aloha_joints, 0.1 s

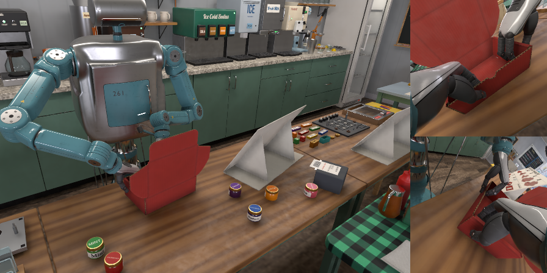R joints 60 42 -83 95 -87 51 123, 400 -113 43, 0 0 -100, -13 99 0, 16, tips 16 33 122, 21 63 124, 4 64 123. L joints 13 23 -57 123 -9 -78 70, 347 31 47, 2 -27 -96, -100 -4 -1, 0, tips 15 -40 124, 20 -52 125, 3 -52 125. Torso joints 339. Base. Camera 1282 -382 706, -74 51 -44, 55 83 4
[0.225, 0.398, -0.986, 2.150, -0.160, -1.361, 1.216, 0.00, 0.015, -0.040, 0.124, 0.020, -0.052, 0.125, 0.003, -0.052, 0.125, 1.050, 0.726, -1.448, 1.658, -1.514, 0.889, 2.149, 0.17, 0.016, 0.033, 0.122, 0.021, 0.063, 0.124, 0.004, 0.064, 0.123, 0.339, 0.000, 0.000, 0.000]

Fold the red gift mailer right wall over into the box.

[0.227, 0.399, -0.985, 2.135, -0.151, -1.356, 1.213, 0.01, 0.016, -0.068, 0.111, 0.019, -0.032, 0.115, 0.004, -0.046, 0.122, 1.034, 0.714, -1.453, 1.627, -1.513, 0.880, 2.126, 0.01, 0.018, 0.054, 0.115, 0.021, 0.051, 0.120, 0.004, 0.058, 0.122, 0.338, 0.000, 0.000, 0.000]
